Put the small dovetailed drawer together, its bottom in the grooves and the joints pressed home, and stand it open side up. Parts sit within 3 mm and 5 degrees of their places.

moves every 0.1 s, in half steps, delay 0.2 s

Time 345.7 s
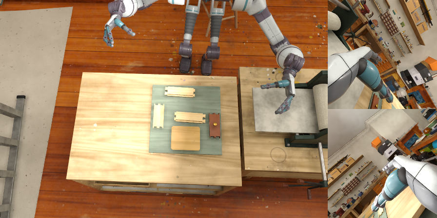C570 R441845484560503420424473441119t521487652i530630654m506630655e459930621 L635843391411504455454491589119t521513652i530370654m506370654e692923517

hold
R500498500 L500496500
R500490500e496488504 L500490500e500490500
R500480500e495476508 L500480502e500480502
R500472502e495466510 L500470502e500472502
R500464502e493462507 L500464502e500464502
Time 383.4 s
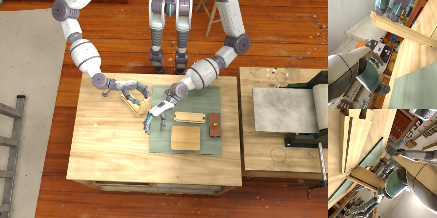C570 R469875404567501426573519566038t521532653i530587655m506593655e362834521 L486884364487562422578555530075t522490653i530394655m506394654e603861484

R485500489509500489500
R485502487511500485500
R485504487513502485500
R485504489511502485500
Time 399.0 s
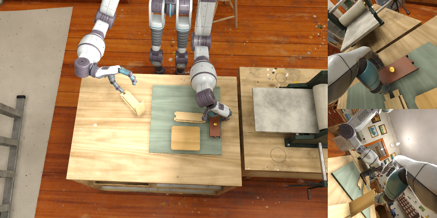C570 R450857418563557448575437521082t521507653i530609655m506610655e408874541 L573899385488599500401488502069t521487653i530397655m506398655e553876496

L504500500t500499500
L508500501
L514500501
L516500499500500496500
L512502499500500494500
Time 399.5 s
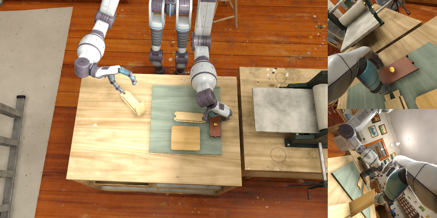C570 R450857418563557448575437521082t521507653i530609655m506610655e408874541 L575899385488599500401488502069t521487653i530397655m506398655e554876496

L506502500
R500500500 L502500500
L496492500500504496500t500498500
L492482499499506492500
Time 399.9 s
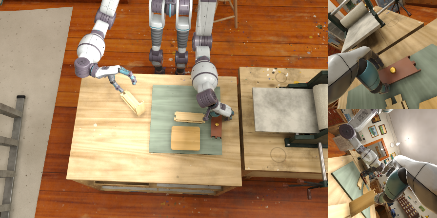C570 R450857418563557448575437521082t521507653i530609655m506610655e408874541 L577899386491600500400491502069t521487653i530397655m506398655e555876496

L488476501499510488500
L486476501499512486500
L490484499t500501500
L496496500500502496500
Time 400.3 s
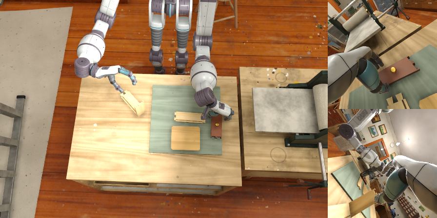C570 R450857418563557448575437521082t521507653i530609655m506610655e408874541 L575895386497600500400497508068t521486653i530397655m506398655e557876497

hold
hold
L502504498500498502500t500502500i500498500m500498500
L504510496t500505500i500495500m500495500
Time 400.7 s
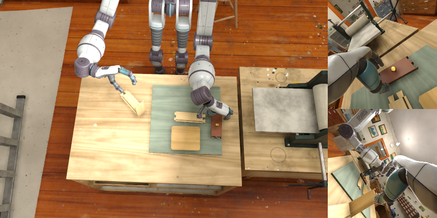C570 R450857418563557448575437521082t521507653i530609655m506610655e408874541 L575894386500600500400500510068t521486653i530397655m506398655e557876497

L504518496i500496500e506500500
L502524498t500503500e508502505
L500522500
L500520502
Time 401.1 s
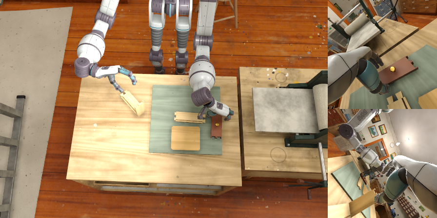C570 R450857418563557448575437521082t521507653i530609655m506610655e408874541 L575897385500600500400500509077t521491653i530393655m506394655e558876497

L500514500
L500510500
L500506500
hold
